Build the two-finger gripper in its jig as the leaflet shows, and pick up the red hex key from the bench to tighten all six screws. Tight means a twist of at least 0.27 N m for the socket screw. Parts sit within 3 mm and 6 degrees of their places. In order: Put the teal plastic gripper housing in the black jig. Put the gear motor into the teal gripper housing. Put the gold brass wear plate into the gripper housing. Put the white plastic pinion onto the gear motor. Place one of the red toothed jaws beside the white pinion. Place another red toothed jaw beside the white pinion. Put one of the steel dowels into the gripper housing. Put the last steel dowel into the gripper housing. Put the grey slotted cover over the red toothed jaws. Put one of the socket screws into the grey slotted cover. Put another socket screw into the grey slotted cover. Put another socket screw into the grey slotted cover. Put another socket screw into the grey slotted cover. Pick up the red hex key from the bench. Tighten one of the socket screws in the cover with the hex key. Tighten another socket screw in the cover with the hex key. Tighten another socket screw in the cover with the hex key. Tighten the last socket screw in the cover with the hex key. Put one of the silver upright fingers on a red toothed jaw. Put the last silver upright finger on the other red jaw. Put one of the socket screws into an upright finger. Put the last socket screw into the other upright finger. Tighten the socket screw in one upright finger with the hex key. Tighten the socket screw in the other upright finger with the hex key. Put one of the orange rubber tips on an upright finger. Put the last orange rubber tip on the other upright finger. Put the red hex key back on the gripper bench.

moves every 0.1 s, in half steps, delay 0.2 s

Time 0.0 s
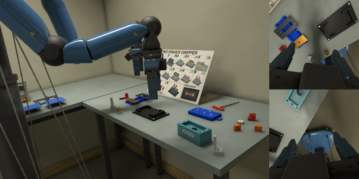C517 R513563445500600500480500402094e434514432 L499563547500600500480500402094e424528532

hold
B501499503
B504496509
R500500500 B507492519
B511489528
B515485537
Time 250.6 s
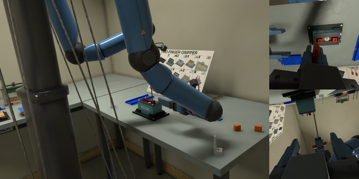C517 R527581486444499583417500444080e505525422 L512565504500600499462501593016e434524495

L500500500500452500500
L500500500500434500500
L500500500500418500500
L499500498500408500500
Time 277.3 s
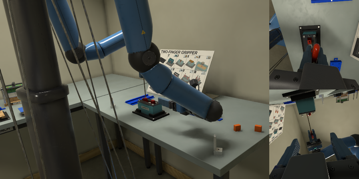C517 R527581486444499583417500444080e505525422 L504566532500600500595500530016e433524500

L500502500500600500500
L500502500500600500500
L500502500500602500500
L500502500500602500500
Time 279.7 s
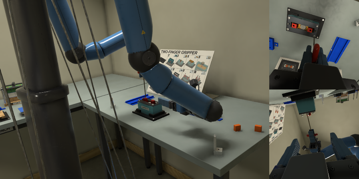C517 R527581486444499583417500444080e505525422 L504566532500600500437500578016e433524500

L500492500500498500500
L500494500499486498500
L500498500500470500500
L498500501500452500500
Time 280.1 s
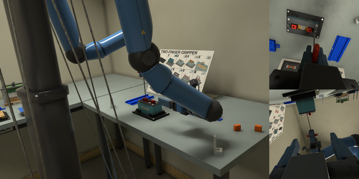C517 R527581486444499583417500444080e505525422 L505565532500600500438500578016e433523500

L500500500500434500500
L499500498500418500500
L499500498500408500500
L500498500500404500500
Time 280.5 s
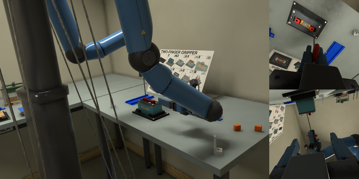C517 R527581486444499583417500444080e505525422 L505565532501600499414501551016e433523500

L500498500500402500500
L500500500498402501500
L500500500498402501500
L500498500500402500500
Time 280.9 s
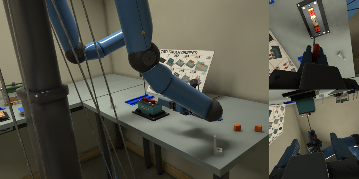C517 R527581486444499583417500444080e505525422 L504565532501600500402501481016e433524500

L500498500500400500500
L500500500500400500500
L500500500500402500500
L499500498498402501500
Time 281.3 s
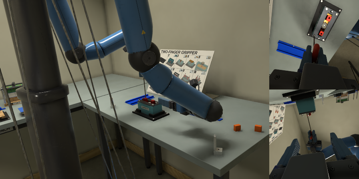C517 R527581486444499583417500444080e505525422 L504565532501600500442500419016e433524500

L500500500498402501500
L500500500500402500500
L500500500500402500500
L500498500500402500500
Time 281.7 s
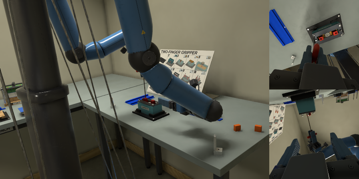C517 R527581486444499583417500444080e505525422 L504565532500600500523500403016e433523500

L500498500500402500500
L500500500500400500500
L500500500500400500500
L499500498500402500500
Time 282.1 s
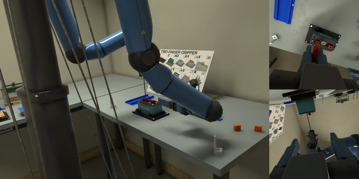C517 R527581486444499583417500444080e505525422 L504565532500600500584500445016e433523500

L499498498499402498500
L500498500499402498500
L500500500500402500500
L500500500498402501500
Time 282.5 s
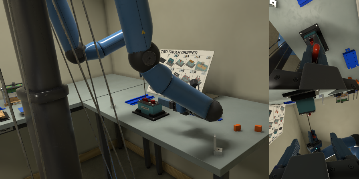C517 R527581486444499583417500444080e505525422 L504565532500600500600500509016e433524500

L500500500498404501500
L500498500500412500500
L500498500500426500500
L500500500500446500500
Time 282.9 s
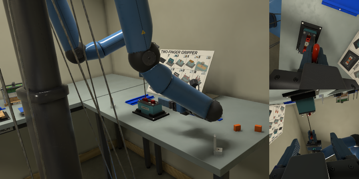C517 R527581486444499583417500444080e505525422 L504565532500600499567501574016e433523500

L500500500500462500500
L499500498500480500500
hold
L500498500
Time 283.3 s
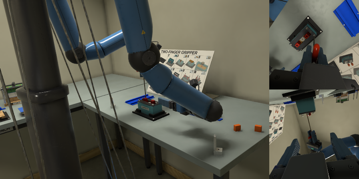C517 R527581486444499583417500444080e505525422 L504565532501600499528500596016e433523500

hold
hold
L498500501
hold
L500502500
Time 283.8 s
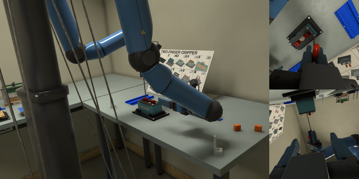C517 R527581486444499583417500444080e505525422 L504565532501600499526501597016e433523500

L500502500
L499502498500502500500
L499502498500506500500
L500502500500512500500
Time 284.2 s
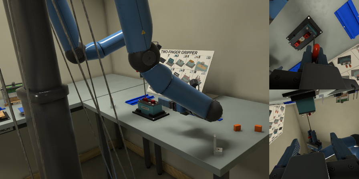C517 R527581486444499583417500444080e505525422 L504565532501600499526501597016e433524500

L498500501500514500500
L498500501500512500500
L500502500501512502500
L500504500501512502500
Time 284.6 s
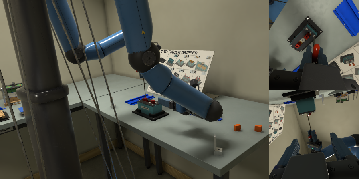C517 R527581486444499583417500444080e505525422 L504565532501600499534500594016e433524500

L500502500500510500500
hold
hold
L500502500500514500500
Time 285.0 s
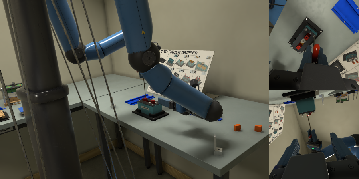C517 R527581486444499583417500444080e505525422 L504566532500600500542500591016e433524500

L500502500500532500500
L500502500500552500500
L500502500500568500500
L500502500500584500500
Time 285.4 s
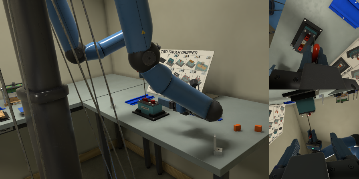C517 R527581486444499583417500444080e505525422 L504566532500600499562500579016e433524500

L500502500500598500500
L500502500500604500500
L500502500500604500500
L498502501500604500500
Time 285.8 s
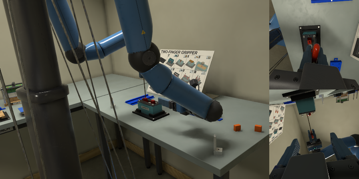C517 R527581486444499583417500444080e505525422 L504566532500600499596500529016e433524500

L498502501500604500500
L499502498500604500500
L499502498502604499500
L500502500500604500500
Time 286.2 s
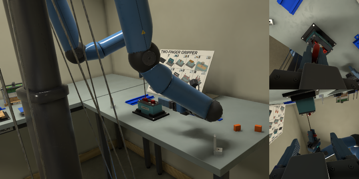C517 R527581486444499583417500444080e505525422 L504566532500600499588500453016e433524500

L500502500500602500500
L500502500500602500500
L500502500500604500500
L500502500500604500500
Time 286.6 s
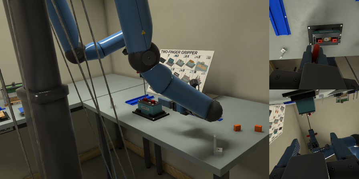C517 R527581486444499583417500444080e505525422 L504566532500600500519500402016e433524500

L500502500502604499500
L500502500502604499500
L500502500500604500500
L500502500500602500500
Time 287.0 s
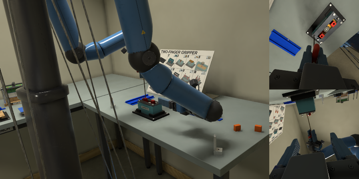C517 R527581486444499583417500444080e505525422 L504566532500600500443500418016e433524500

L500502500500602500500
L500502500500604500500
L500502500502604499500
L498502501502602499500
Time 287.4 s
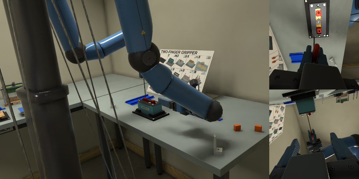C517 R527581486444499583417500444080e505525422 L504566532500600500404500473016e433523500

L498502501500600500500
L500502500500592500500
L500502500500578500500
L500502500500558500500
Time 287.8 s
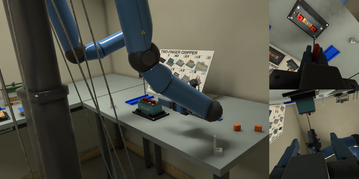C517 R527581486444499583417500444080e505525422 L504566532500600500416500555016e433524500

L500500500500538500500
L500498500500520500500
L500496500
L500494500
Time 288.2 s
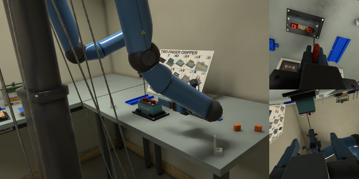C517 R527581486444499583417500444080e505525422 L504566532500600500438500578016e433524500

L500492500500498500500
L498494501500486500500
L497498500500470500500
L499500498500452500500
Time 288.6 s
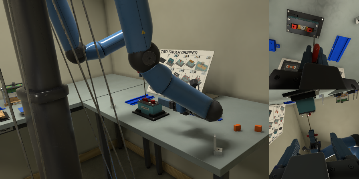C517 R527581486444499583417500444080e505525422 L504565532500600500435500576016e433523500

L502500499500434500500
L500500500500418500500
L500500500500408500500
L500500500500404500500
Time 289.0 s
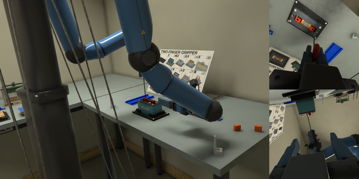C517 R527581486444499583417500444080e505525422 L504565532500600500410500544016e433523500

L500498500500402500500
L500498500500402500500
L500500500500402500500
L500500500498402501500
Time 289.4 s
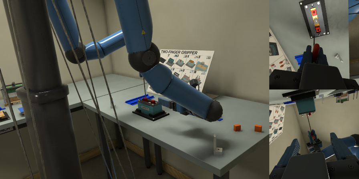C517 R527581486444499583417500444080e505525422 L504565532501600500404501472016e433524500

L500500500498402501500
L500498500500400500500
L499498498500400500500
L499500498500402500500
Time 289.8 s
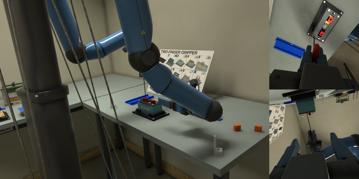C517 R527581486444499583417500444080e505525422 L504565532500600500450500414016e433523500

L500500500500402500500
L500500500500402500500
L500498500498402501500
L500498500498402501500
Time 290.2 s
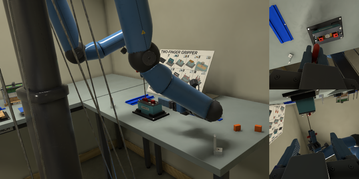C517 R527581486444499583417500444080e505525422 L504565532500600500532500405016e433524500

L500500500500402500500
L500500500500402500500
L500498500500400500500
L500498500500400500500
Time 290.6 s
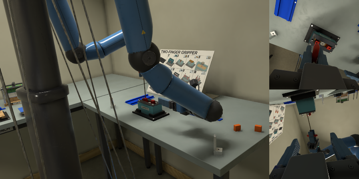C517 R527581486444499583417500444080e505525422 L504565532500600500584500445016e433523500

L499500498500402500500
L499500498500402500500
L500500500500402500500
L500500500500402500500
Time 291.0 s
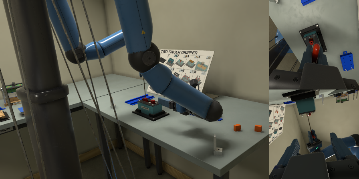C517 R527581486444499583417500444080e505525422 L504565532500600500598500518016e433523500

L500500500500404500500
L500500500500414500500
L500498500500426500500
L500498500500444500500
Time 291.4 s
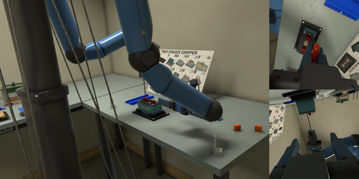C517 R527581486444499583417500444080e505525422 L504565532500600500554500584016e433524500

L500500500500462500500
L500500500500480500500
hold
hold
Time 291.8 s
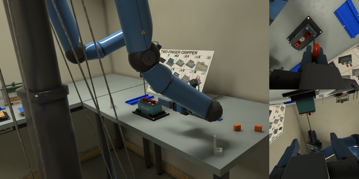C517 R527581486444499583417500444080e505525422 L504565532500600500526500597016e433523500

hold
L499500498
hold
L500502500
L500502500500504500500
L500502500500508500500
L500502500500510500500
